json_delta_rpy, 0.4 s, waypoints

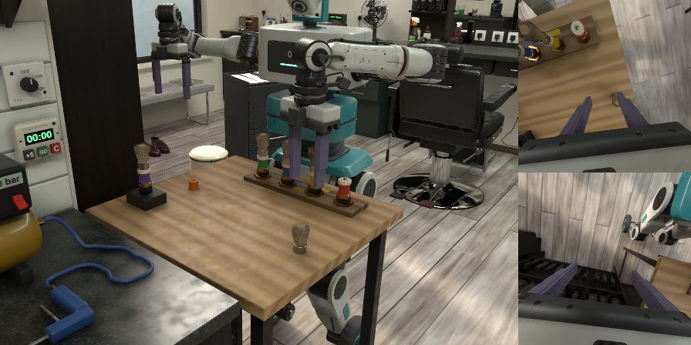R 256 -422 180, 0 0 -100, 0 100 0, 128. L 552 303 147, -1 0 -100, 23 97 0, 62. Base. Camera 1379 803 542, -74 -56 -37, -61 80 0

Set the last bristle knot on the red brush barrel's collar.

{"right": {"position": {"x": 0.3, "y": 0.3, "z": -0.4}, "rotation": {"roll": 0.0, "pitch": 0.1, "yaw": 0.0}}, "left": {"position": {"x": 49.4, "y": 20.5, "z": -25.9}, "rotation": {"roll": 0.4, "pitch": -0.3, "yaw": 16.1}}}
